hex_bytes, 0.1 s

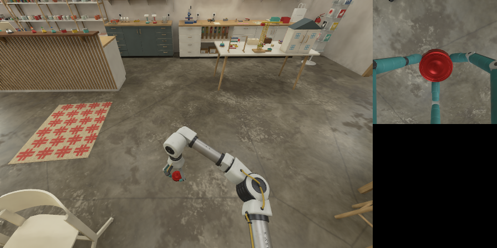R -53 800 407, 0 100 2, -57 -2 82, 53, tips 0 -32 198, 29 18 199, -27 17 199. Base. Head -7 43. Camera 1717, 0 69 72, 100 0 0

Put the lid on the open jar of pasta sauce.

7FE808798800800800C8C800800800800800800800800800800800800800800
